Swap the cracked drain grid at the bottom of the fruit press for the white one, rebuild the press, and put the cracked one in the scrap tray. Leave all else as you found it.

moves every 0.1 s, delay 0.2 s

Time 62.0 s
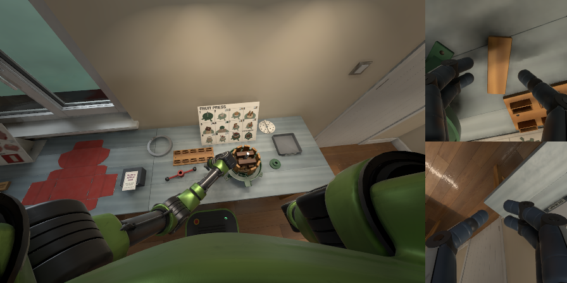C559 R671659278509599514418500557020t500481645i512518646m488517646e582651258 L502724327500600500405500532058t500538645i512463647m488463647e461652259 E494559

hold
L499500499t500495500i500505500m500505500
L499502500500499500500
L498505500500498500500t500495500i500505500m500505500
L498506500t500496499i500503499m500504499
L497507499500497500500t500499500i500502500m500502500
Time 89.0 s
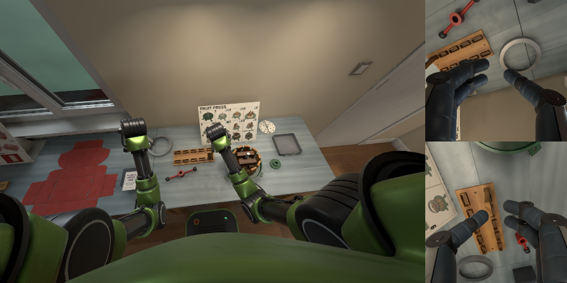C559 R508684349499600491496491400019t500481645i512517646m488518646e546655263 L421661341507599512409501541019t500519645i512483647m488482647e442654255 E494559

R569487469501526501500 L576501487497512499500
R570489469501526501500 L578502488497512500500
R570491468501526501500 L578504490498512500500
R570491468501526501500 L579506490498512500500
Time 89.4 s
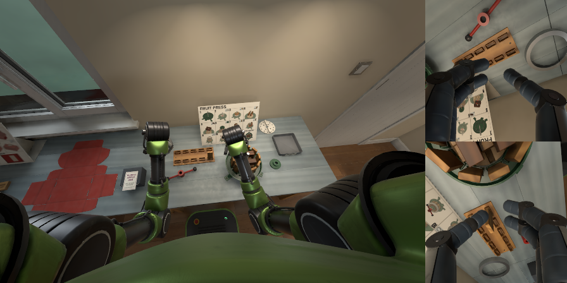C559 R528678340494600494470492405019t500481645i512518646m488518646e553656251 L445662337508599508415502552019t500519645i512483647m488482647e446655253 E494559

R570491468501526500500 L577506491498511499500
R571491469502526500500 L576505491497511499500
R571490469502526500500 L575505490497511499500
R570490469502526500500 L574504488497512500500
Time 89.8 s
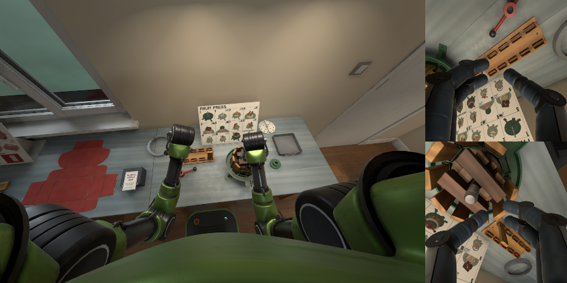C559 R549675331491600497445493417019t500481645i512518646m488518646e554655240 L469663334508600505422503562019t500519645i512483647m488482647e450654254 E494559

R569490469502526500500 L575504487497512500500
R568491470502526499500 L576503487497512500500
R568492470502526499500 L576503487498512500500
R568493470502526499500 L576502488498512500500
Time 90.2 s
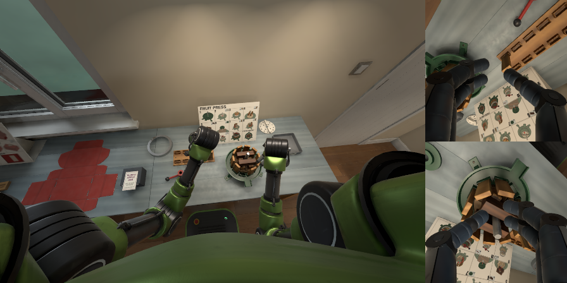C559 R571671322490599502425494435019t500481645i512518646m488518646e550654233 L492665331508600501430505572019t500519645i512483647m488482647e458653258 E494559

R569492469502526499500 L575503488498511500500
R570491469502526499500 L575503487498511500500
R570490469502526499500 L575505486498511500500
R570489468501527498500 L575506486498512500500
